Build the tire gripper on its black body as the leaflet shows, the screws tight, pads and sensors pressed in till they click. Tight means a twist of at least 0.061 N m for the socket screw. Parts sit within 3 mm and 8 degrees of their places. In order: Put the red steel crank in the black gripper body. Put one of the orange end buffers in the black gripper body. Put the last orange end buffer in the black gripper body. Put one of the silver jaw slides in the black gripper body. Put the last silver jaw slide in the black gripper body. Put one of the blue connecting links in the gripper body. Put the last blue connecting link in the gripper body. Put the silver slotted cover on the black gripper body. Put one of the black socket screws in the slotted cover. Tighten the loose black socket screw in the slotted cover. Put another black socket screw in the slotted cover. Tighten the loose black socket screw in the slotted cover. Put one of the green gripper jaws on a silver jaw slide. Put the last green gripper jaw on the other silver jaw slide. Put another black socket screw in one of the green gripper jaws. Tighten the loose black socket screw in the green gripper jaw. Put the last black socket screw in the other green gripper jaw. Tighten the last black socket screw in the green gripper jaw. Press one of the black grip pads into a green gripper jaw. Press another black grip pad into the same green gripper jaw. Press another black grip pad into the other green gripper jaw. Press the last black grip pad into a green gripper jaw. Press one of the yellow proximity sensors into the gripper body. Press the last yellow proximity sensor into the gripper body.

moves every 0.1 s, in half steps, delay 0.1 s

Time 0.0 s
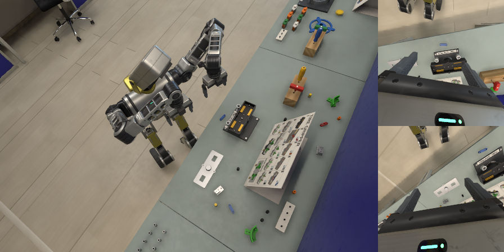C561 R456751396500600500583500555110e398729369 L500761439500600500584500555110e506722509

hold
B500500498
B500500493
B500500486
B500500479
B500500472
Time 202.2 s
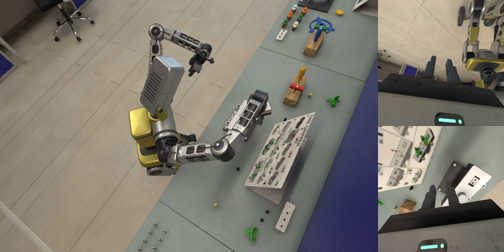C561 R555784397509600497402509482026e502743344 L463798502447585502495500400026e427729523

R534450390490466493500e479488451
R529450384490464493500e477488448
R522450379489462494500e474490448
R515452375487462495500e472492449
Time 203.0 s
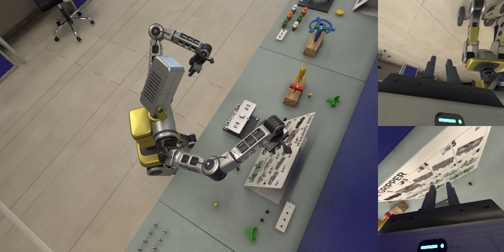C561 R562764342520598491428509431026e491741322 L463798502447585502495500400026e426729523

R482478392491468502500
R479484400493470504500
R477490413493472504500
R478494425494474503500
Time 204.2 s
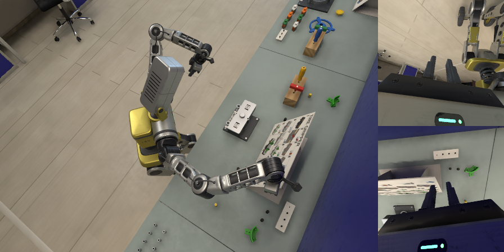C561 R553760308519598491458500409026e481744309 L463798502447585502495500400026e426729523

R502504496
R503524470
R503558429501500499500
R499588392
R492600379
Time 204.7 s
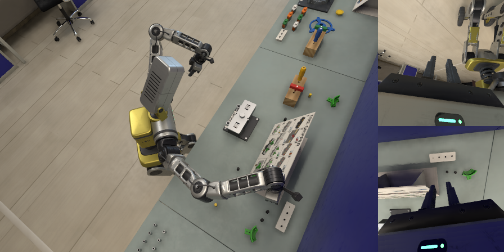C561 R554771295519598492458501409026e479750303 L463798502447585502495500400026e426729523

R486588396499500501500
R487554436
R494520476
hold
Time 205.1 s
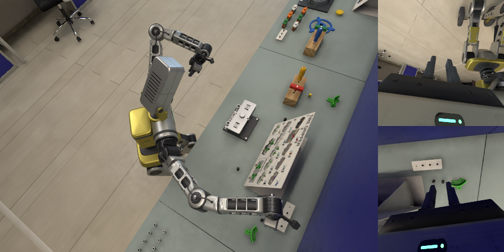C561 R551783280519598492458500409026e476757298 L463798502448585502495500400026e426729523

hold
R500500500
hold
R506506500
R517516504
R532532506501500501500
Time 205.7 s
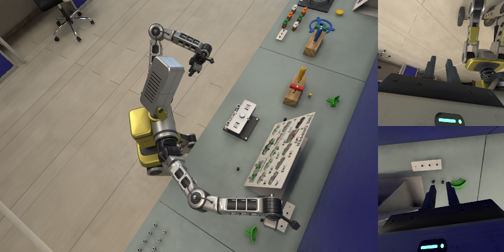C561 R552784280519598491458500409026e477757299 L463798502448585502495500400026e426729523

R545548508501498501500
R555564509501498501500
R558576510
R556584511
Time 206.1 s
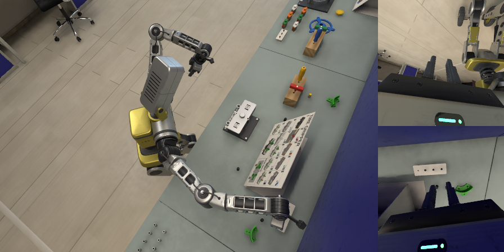C561 R562796282518598493459501409026e486760306 L463798502448585502495500400026e426729523

R552586509499502499500
R543582509
R534570507497500497500
R522552504
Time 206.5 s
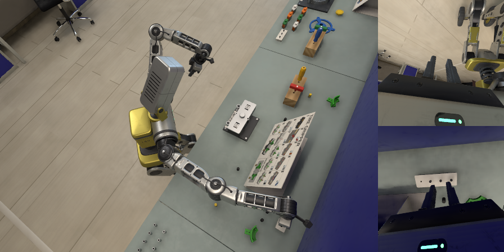C561 R572814284518598492458500409026e496767313 L463798502448585502495500400026e426729523

R511528500
R506510500
hold
R500500500
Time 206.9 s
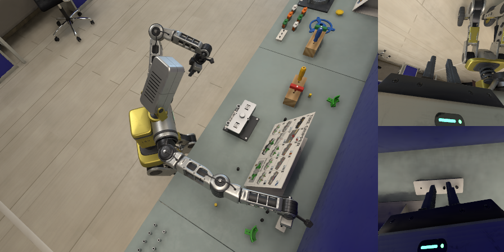C561 R575819284519598491458500409026e497769315 L463798502448585502495500400026e426729523

hold
hold
R499496499500502500500
R499494499
R499498499
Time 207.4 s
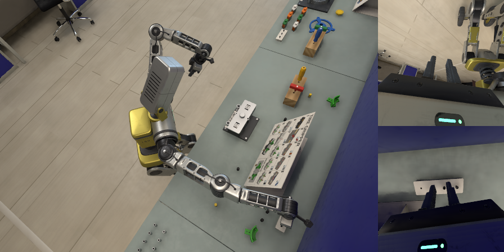C561 R574819284519598491458500409026e497769315 L463798502447585502495500400026e426729523

R500504500
hold
hold
hold
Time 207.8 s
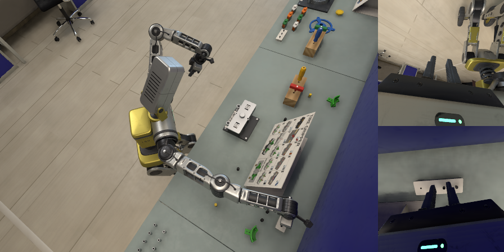C561 R574819284519598491458500409026e497769315 L463798502447585502495500400026e426729523

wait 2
R490510498
R483520496
R486520497
R497516500
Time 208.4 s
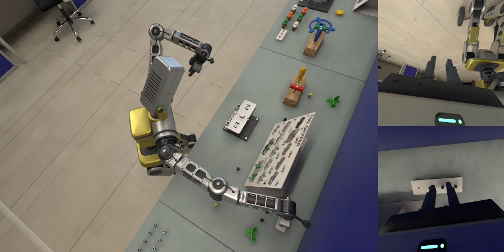C561 R572822283519598491458500409026e493770310 L463798502448585502495500400026e426729523

R501514501
R501514501
hold
hold
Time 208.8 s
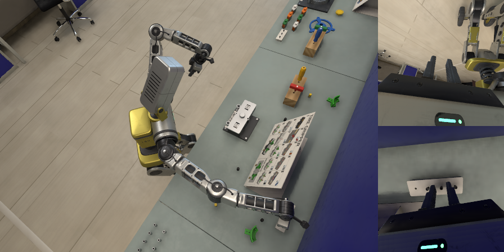C561 R572825283519598491458500409026e493771310 L463798502447585502495500400026e426729523

R500500500
R500500500499500499474
hold
hold
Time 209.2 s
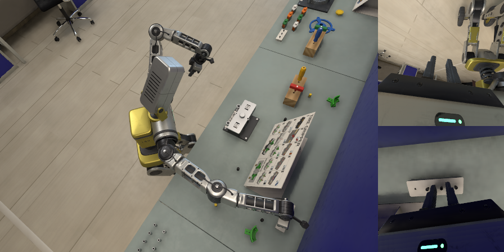C561 R572825284519598491458500409007e492771309 L463798502447585502495500400026e426729523

hold
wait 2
R500462500
R500432500
R499444501
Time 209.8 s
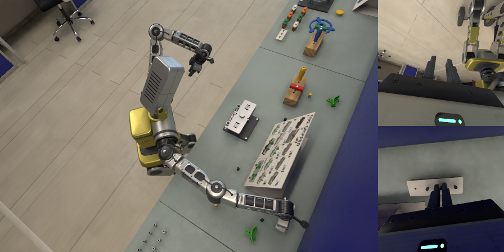C561 R572820283520598491458500409007e493768310 L463798502447585502495500400026e427729523

hold
hold
hold
R501496501
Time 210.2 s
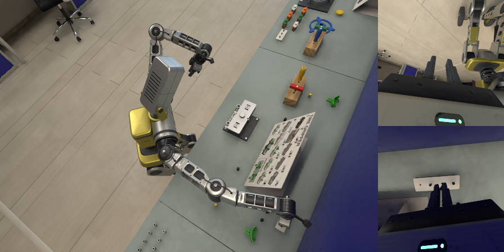C561 R572815283519598491458500409007e493767310 L463798502447585502495500400026e427729523

R513476505503500494500
R535430520507502480500
R552376533511502465500
R554352538513502461500
